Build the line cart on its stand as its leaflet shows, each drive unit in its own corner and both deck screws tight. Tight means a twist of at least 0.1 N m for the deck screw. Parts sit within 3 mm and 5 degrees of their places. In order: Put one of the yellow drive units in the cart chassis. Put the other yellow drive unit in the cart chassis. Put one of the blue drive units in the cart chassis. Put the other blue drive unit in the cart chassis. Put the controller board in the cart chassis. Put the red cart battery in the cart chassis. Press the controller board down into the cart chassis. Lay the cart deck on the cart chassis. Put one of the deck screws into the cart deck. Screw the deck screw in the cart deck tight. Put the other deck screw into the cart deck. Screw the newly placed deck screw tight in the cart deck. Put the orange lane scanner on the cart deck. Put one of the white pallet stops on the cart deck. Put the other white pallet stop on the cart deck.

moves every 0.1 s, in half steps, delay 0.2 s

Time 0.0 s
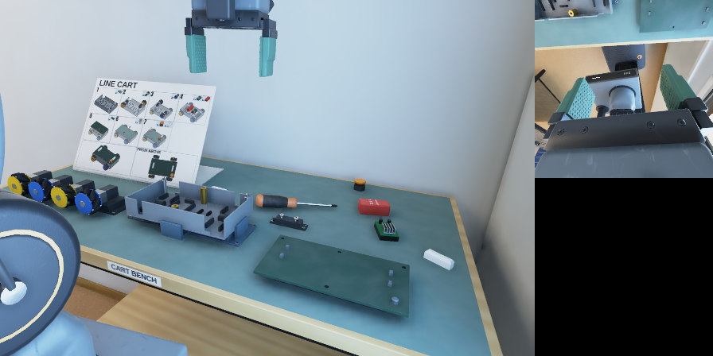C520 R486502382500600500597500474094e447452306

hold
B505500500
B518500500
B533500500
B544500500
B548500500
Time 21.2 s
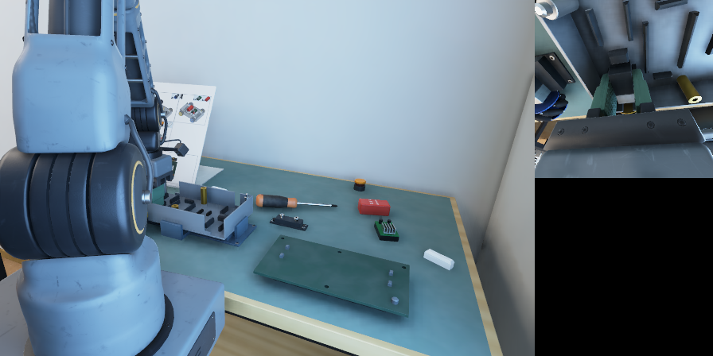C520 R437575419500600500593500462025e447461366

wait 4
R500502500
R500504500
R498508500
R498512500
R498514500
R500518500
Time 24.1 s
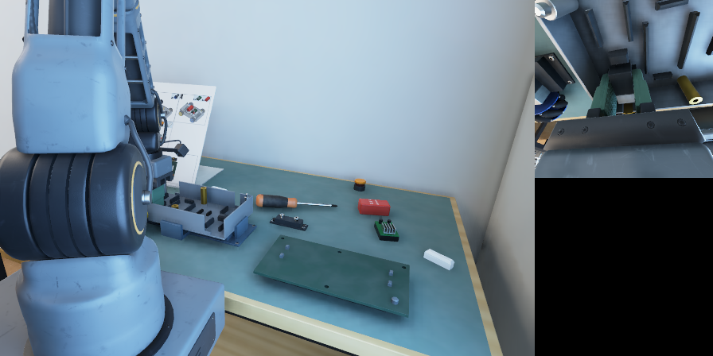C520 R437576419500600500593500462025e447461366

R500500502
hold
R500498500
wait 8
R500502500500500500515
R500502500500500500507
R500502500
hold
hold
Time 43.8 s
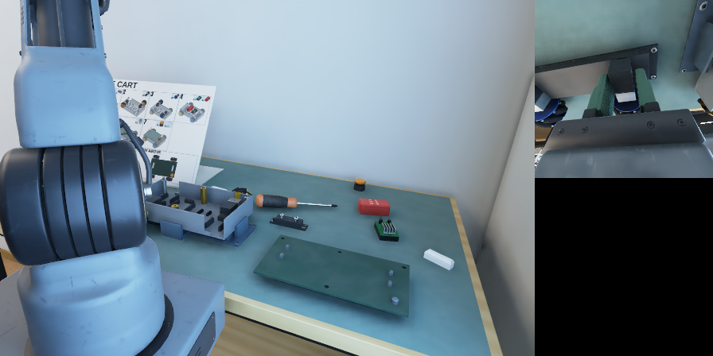C520 R405577436500600500592500462032e432471378

hold
R500500500500500500467
hold
hold
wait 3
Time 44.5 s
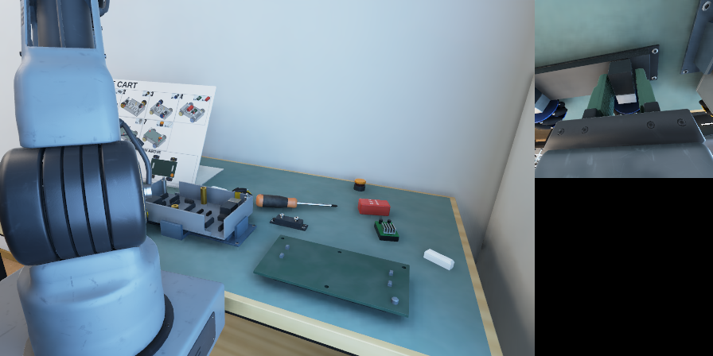C520 R405577436500600500592500462026e432471378

hold
hold
R500480500
R500456502
R500432500
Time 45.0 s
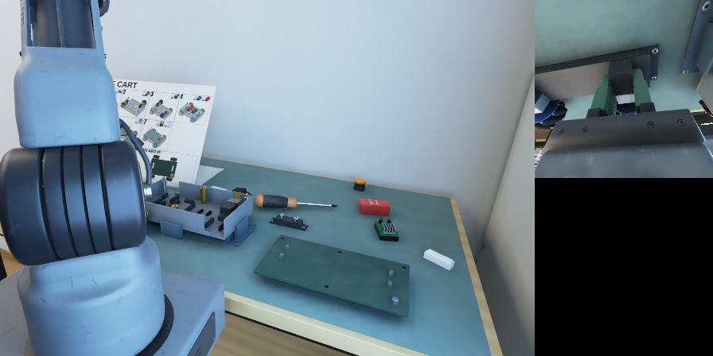C520 R405576436500600500592500462025e432471377

R504418499
R521424491
R543442481
R564468472
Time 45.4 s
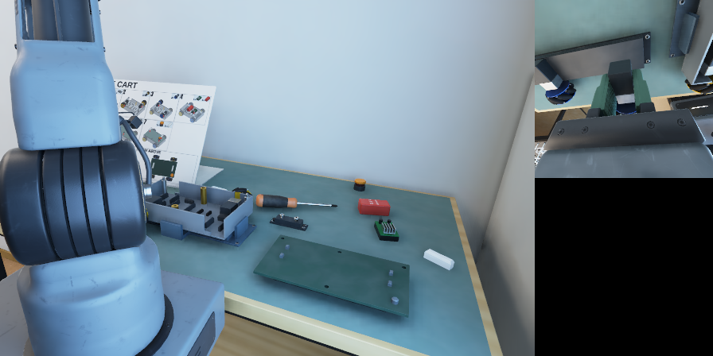C520 R407560435500600500592500462025e436464369

R579490466
R584500462
R584500462
R584500462
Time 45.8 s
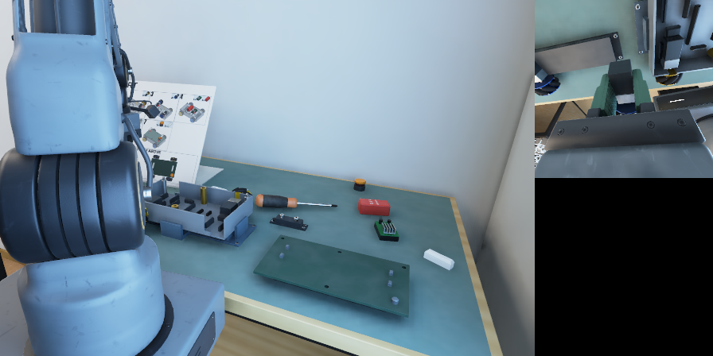C520 R423556428499600500592501462025e444459361

R584500462
R584500460
R584500460
R584500462
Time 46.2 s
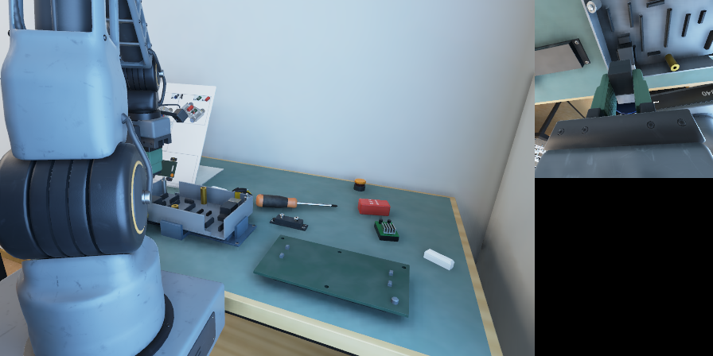C520 R442556419499600500592501462025e451455352

R584500462500498498500
R584500462
R582500462
R581506464
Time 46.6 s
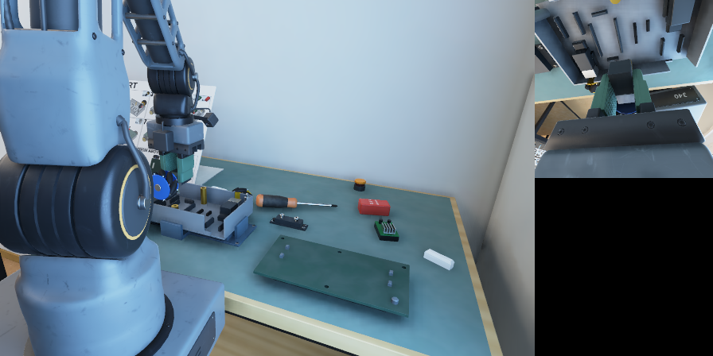C520 R460556411499600500593501462025e454453344

R575516467
R547530478
R517538492
R502526500
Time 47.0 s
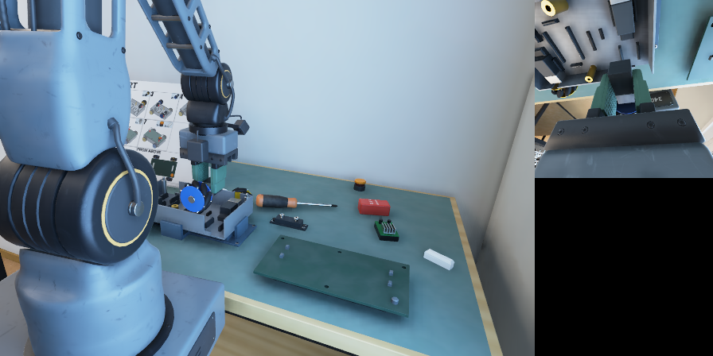C520 R475560404499600501593501462025e457453343

hold
hold
R500500500
R502504500
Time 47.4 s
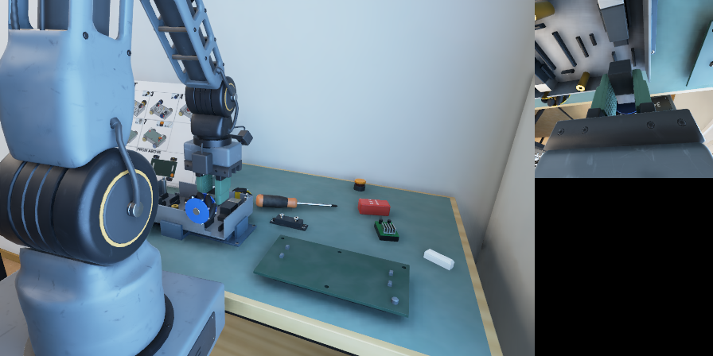C520 R475563404500600500593500462025e458454346

R502508500
R502510500
R502510500
R502508500
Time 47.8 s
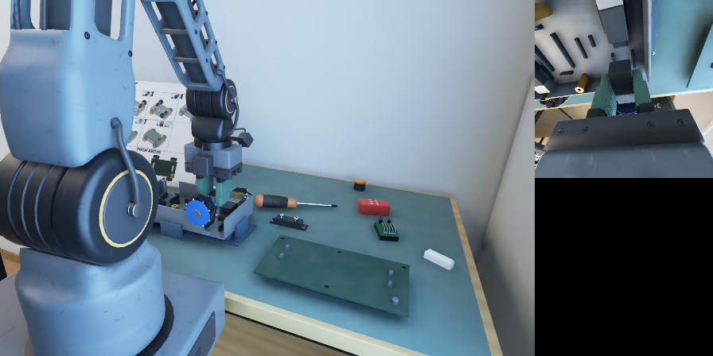C520 R475565404500600500593500462025e458454347

R500508500
R500510500
R500510500
R500508500
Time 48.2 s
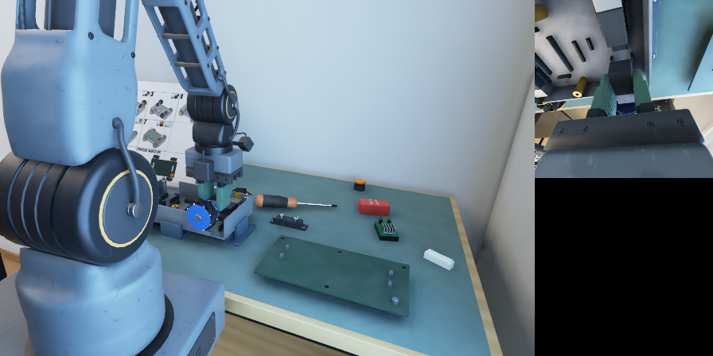C520 R476567404500600500593500462025e459455349

R500508498
R500510498
R500510500
R500510500
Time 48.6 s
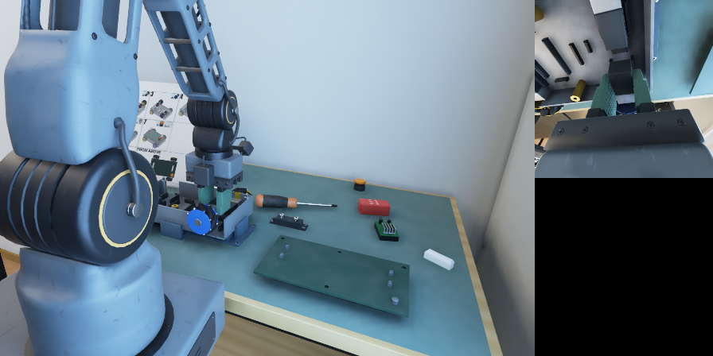C520 R476569404500600500593500462025e459455351

R498510498
R500510498
R500510500
R500510500
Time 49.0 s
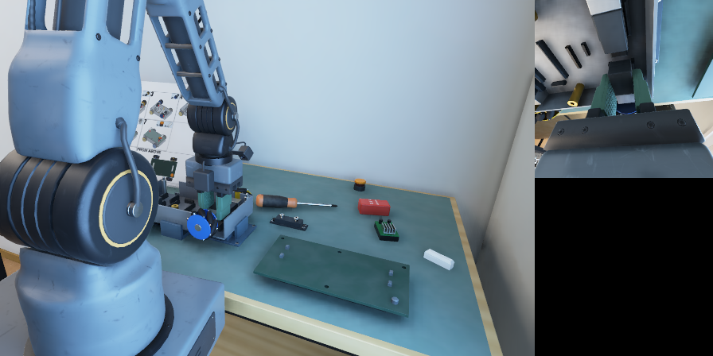C520 R476572403500600500593500462025e460456353

R500510500
R500508500
R502510500
R500510500
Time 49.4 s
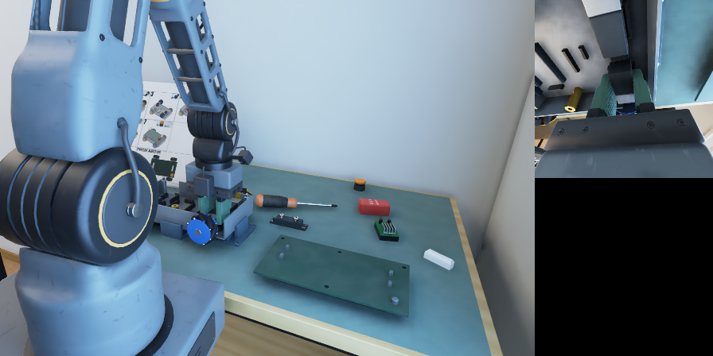C520 R475574403500600500593500462025e461456355

R500510502
hold
hold
R500504500500500500514
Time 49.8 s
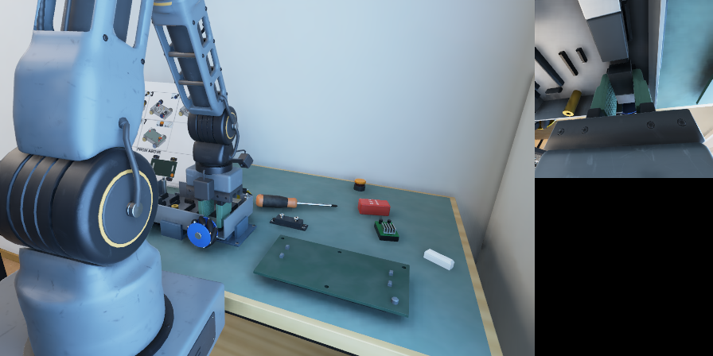C520 R475576403500600500593500462025e461457356

R500500500500500500507
hold
hold
hold
hold
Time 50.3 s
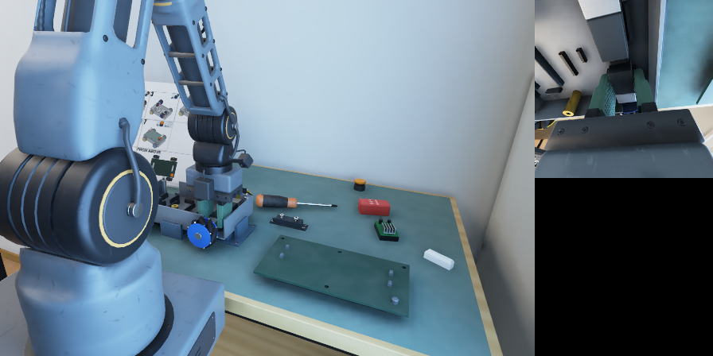C520 R475576403500600500593500462038e461457356

hold
hold
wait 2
R500484500
R500464502
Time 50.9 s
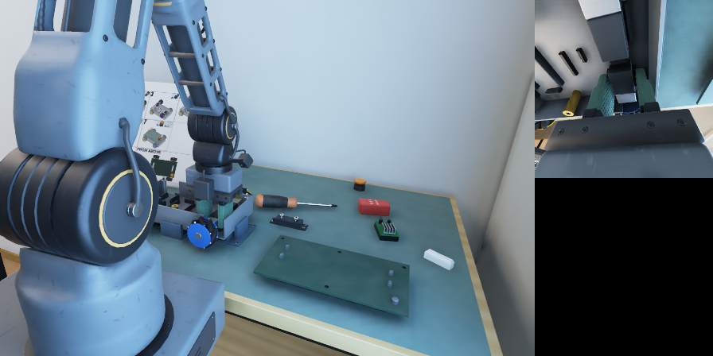C520 R475576403500600500593500462032e461457356

R498444500
R496434501500498500500
R481446510500482500500
R461468519498464500500
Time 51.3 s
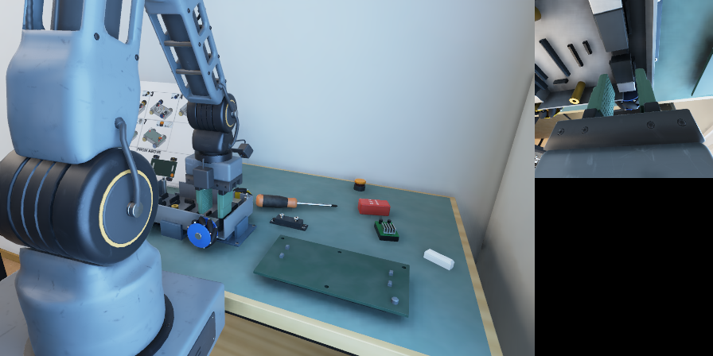C520 R475566404500600500593500463032e458454347

R448484528498454500500
R439490532500446500500
R435494532500444502500
R434496530500444502500
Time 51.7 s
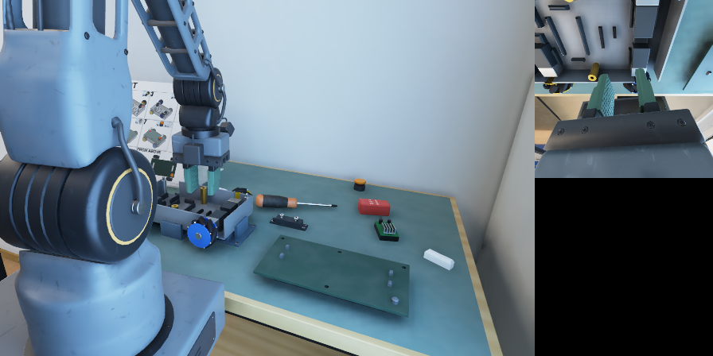C520 R466559408501600500600499490032e455454346

R436496530500444502500
R435494532500444500500
R435494532500442500500
R435494532502442502500
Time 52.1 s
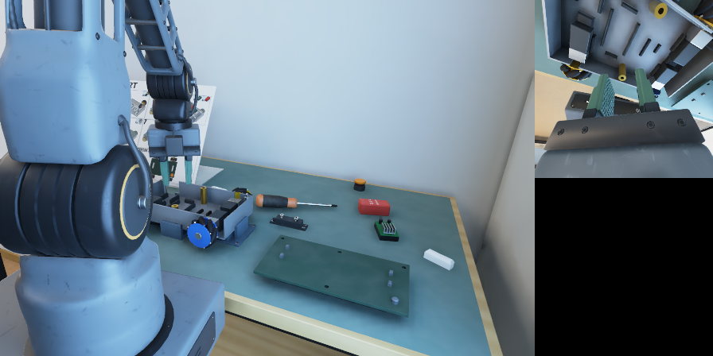C520 R452558415500600499594500533032e452455351

R435494532502444502500
R435496532500444500500
R436496530500444500500
R438496530500444502500
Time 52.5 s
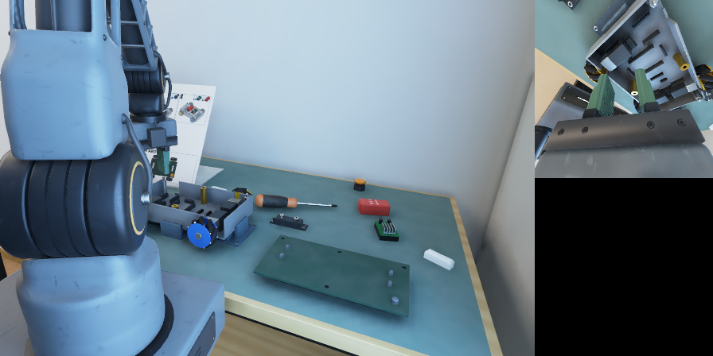C520 R437557422500600500571500570032e448457356

R438498530500444502500
R435502532500444500500
R436504530500446500500
R434504530500444502500
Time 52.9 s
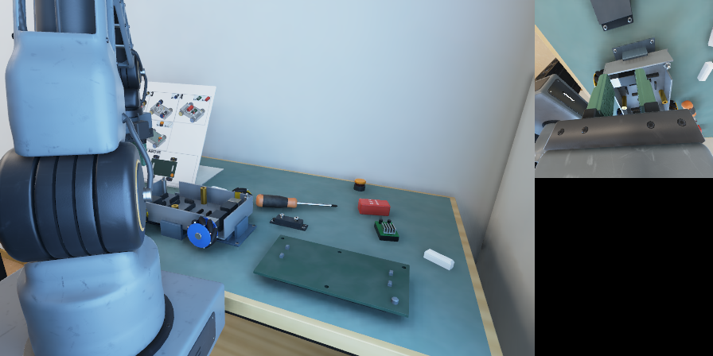C520 R423556429500600500534500594032e443460363

R434504530500444502500
R434506528502444500500
R434508528502444500500
R436510528500444502500
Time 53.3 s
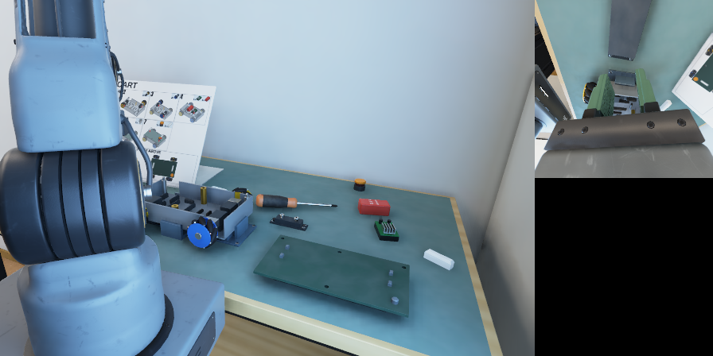C520 R408557436500600499491501600032e436465370

R434508530500444502500
R434506528500444500500
R434508528502444500500
R434508528502444502500
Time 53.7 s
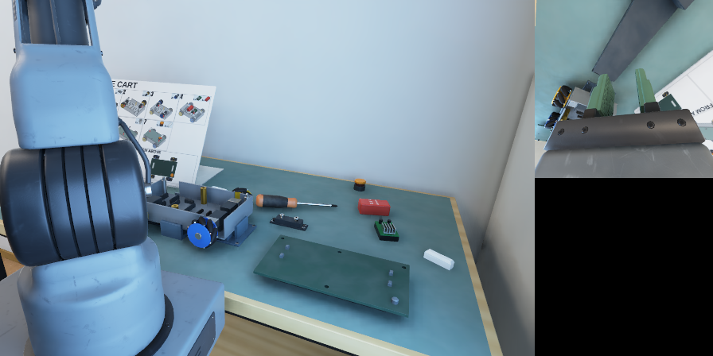C520 R393559443500600500450501586032e428472377

R432508527500444502500
R436510528500446500500
R446520525500454500500
R461528519502466500500
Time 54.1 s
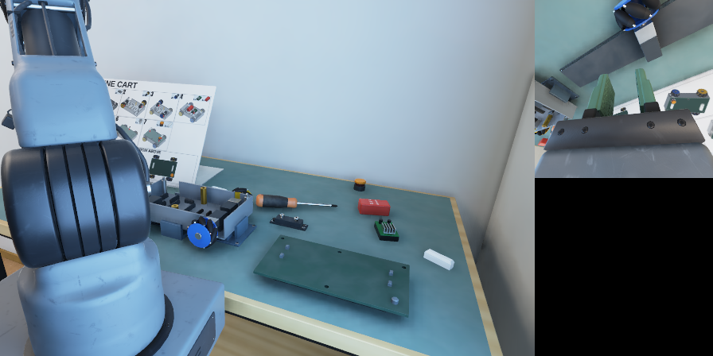C520 R378561449500600500418500557032e420482383

R479534509502482502500
R494534503
R500520500500500500500
hold
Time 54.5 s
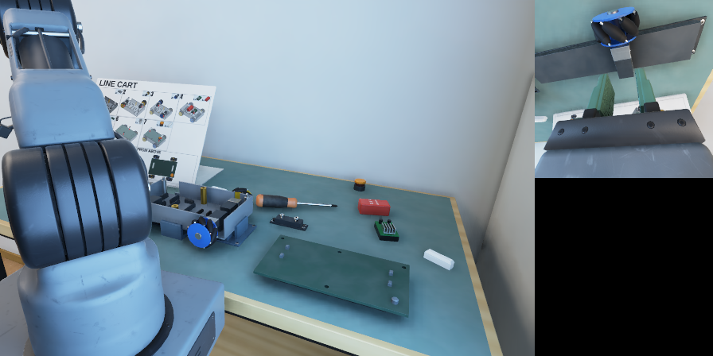C520 R371567452500600500408500538032e416489386

R500500500
hold
hold
hold
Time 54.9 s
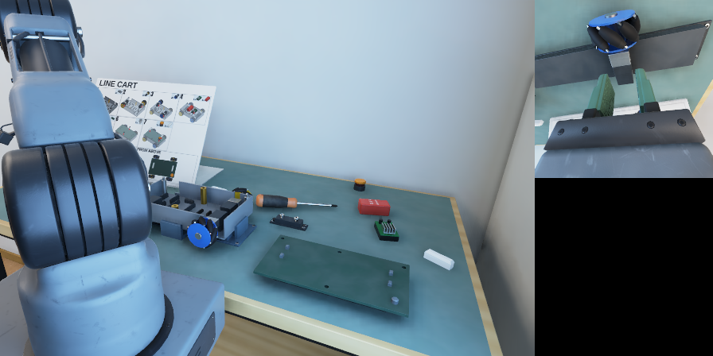C520 R371569452500600500408500538032e415490386

R502514500
R502530500
R502536498
R500530498
R500518500
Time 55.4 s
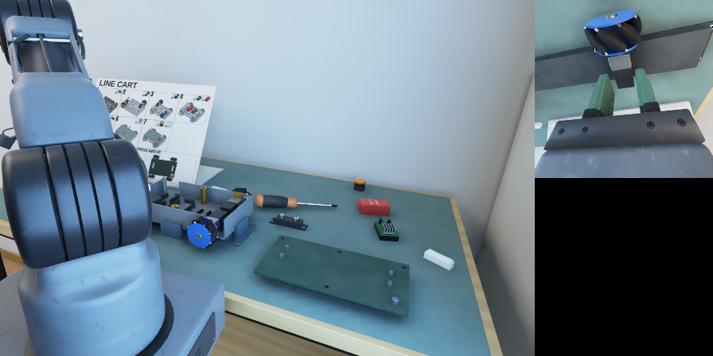C520 R371573452500600500408500538032e415492387

hold
hold
hold
R500500500500500500467
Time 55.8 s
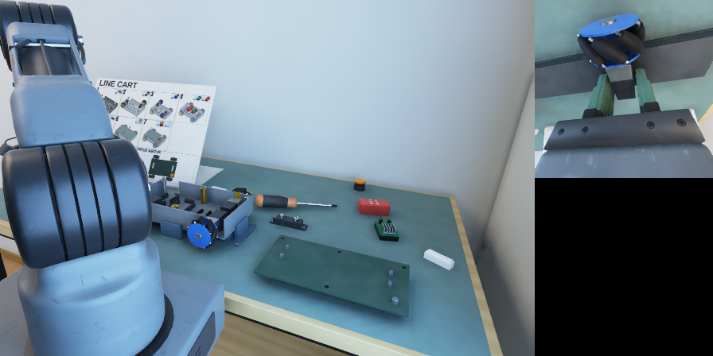C520 R371577452500600500408500538032e415493388

hold
hold
hold
hold
hold
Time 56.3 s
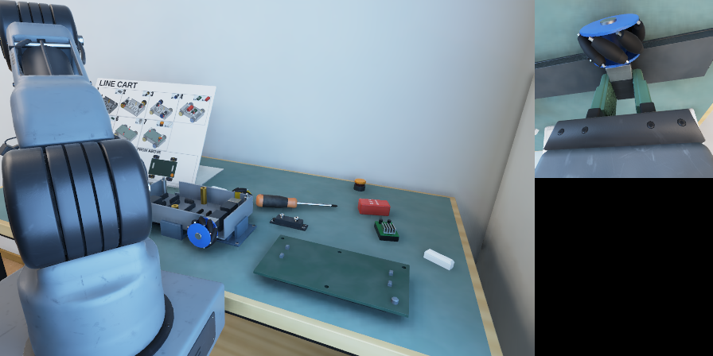C520 R371577452500600500408500538026e415493388

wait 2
R500484500
R500464500
R500442500
R502430500500502500500
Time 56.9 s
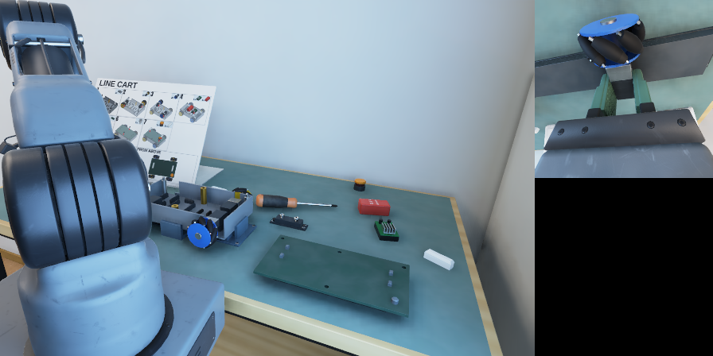C520 R371573452500600500408500538025e415491387

R510436497500510500500
R521450495500520500500
R529470492500534500500
R536486490498546500500
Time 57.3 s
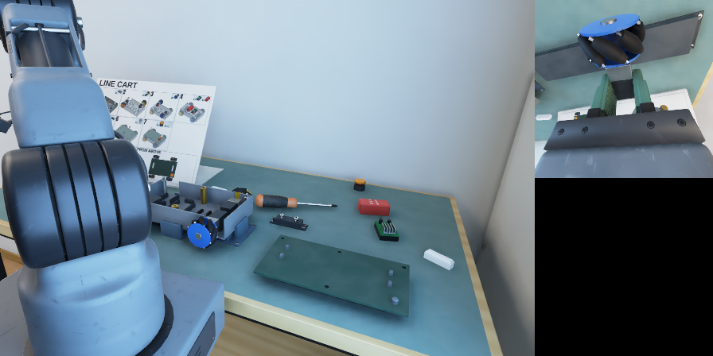C520 R373560452500600500411500546025e418485384

R538494489498550500500
R540494487500550500500
R542492487500550500500
R544492488500552500500
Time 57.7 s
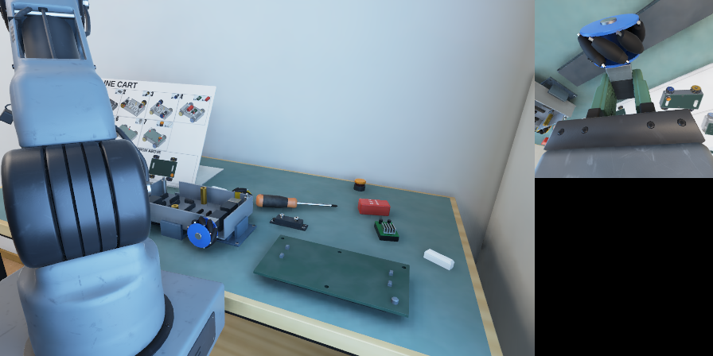C520 R382558449500600500434500575025e423479381

R544494488500552500500
R540494487500550500500
R540492487500550500500
R542494489500550500500
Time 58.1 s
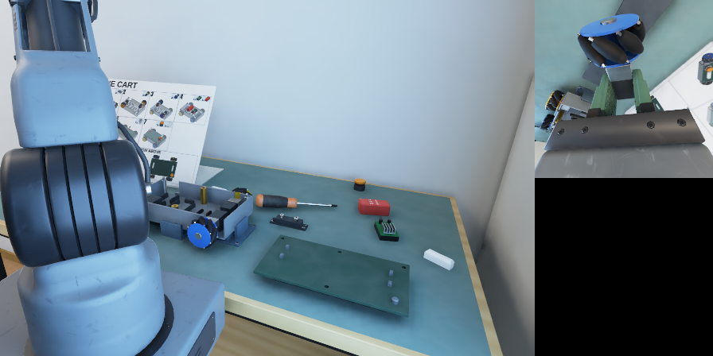C520 R391557446500600500468500595025e428473378

R542494487498550500500
R542494487498550500500
R540496489500550500500
R540498489500550500500
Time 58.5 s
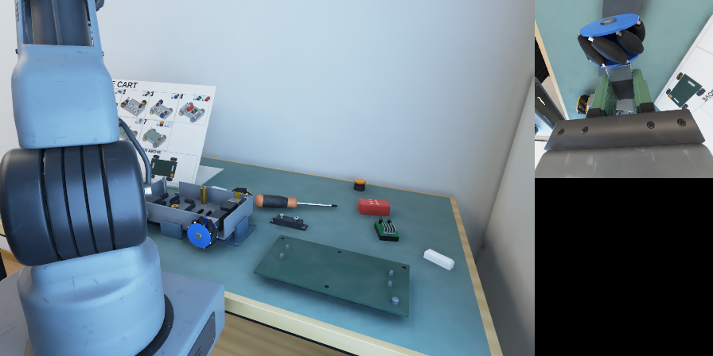C520 R400556444500600500506500600025e433469375

R540496489500550500500
R540496489500550500500
R539498491500550500500
R539500491500550500500
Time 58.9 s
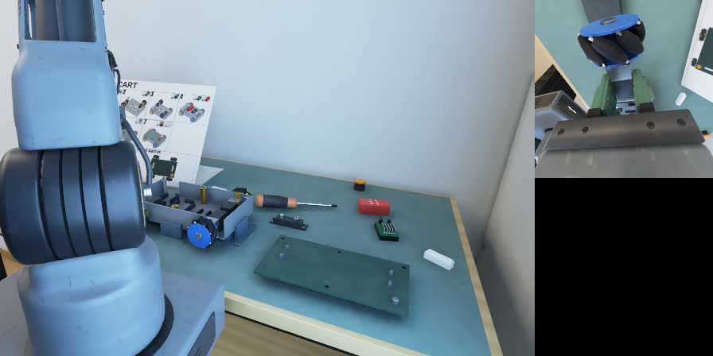C520 R409555441500600500544500590025e437466372

R540500489500550500500
R540500489500550500500
R539500491500550500500
R539502491500550500500
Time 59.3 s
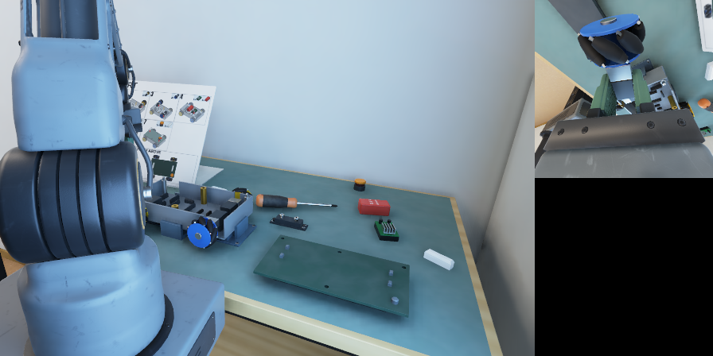C520 R418555439500600500575500566025e441463369

R540502489500550500500
R539502491500550500500
R539502491500548500500
R539500491500550500500
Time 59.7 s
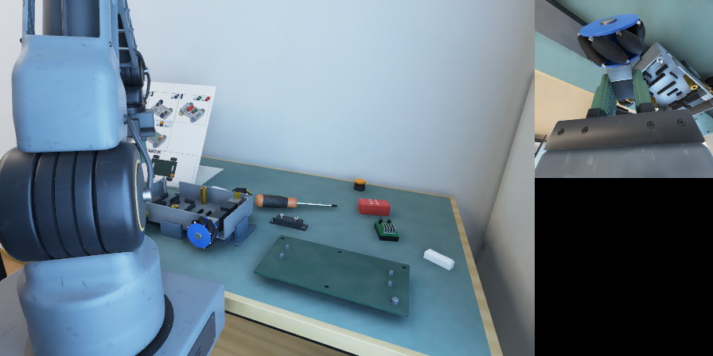C520 R427556437500600500595500532025e444462367

R539500491500550500500
R539502491500550500500
R539502491500550500500
R537502491500548500500
